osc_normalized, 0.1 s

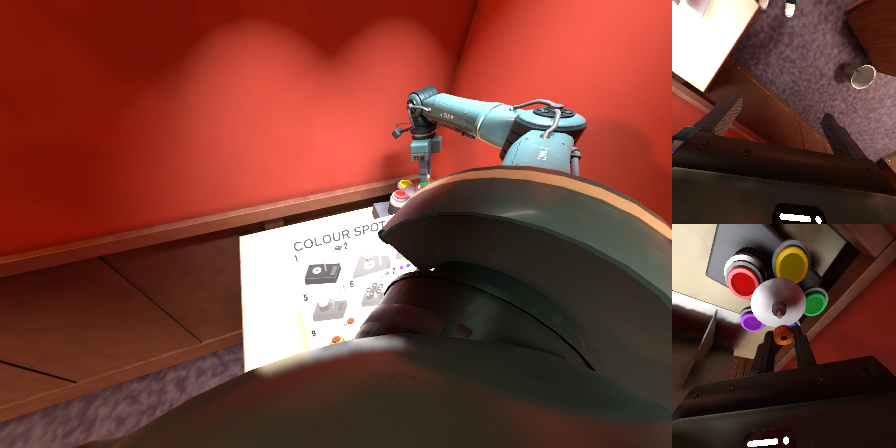R 257 -702 204, -29 -6 -95, 17 -99 1, 24. L 435 165 490, 0 0 -100, 0 100 0, 110. Base. Head -50 44. Camera 82 -63 580, 46 -55 -70, -77 -64 0

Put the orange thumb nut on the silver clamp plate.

[0.019, 0.007, -0.031, 0.000, 0.000, 0.000, 1.00, 0.000, 0.000, 0.000, 0.000, 0.000, 0.000, -1.00, 0.000, 0.000, 0.000, 0.000, 0.000]
